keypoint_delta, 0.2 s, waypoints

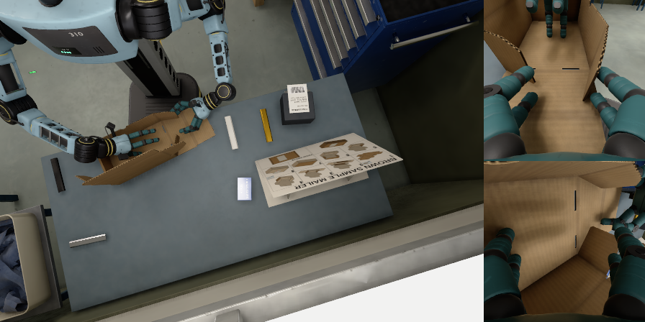R -372 1051 205, 60 76 25, 70 -65 29, 112, tips 19 -66 131, 19 66 131, -19 66 131, -19 -66 131. L -244 1069 295, -84 34 -42, -44 0 90, 71, tips 19 44 131, 19 -43 131, -19 -43 131, -19 43 131. Base. Camera 1110, 0 99 13, 100 0 0

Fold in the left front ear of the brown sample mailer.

R499505500505499501502497501t500498499i500500500m500500500r500499500 L502497481502501495498501503t500499500m500500500r500500500 B500500500
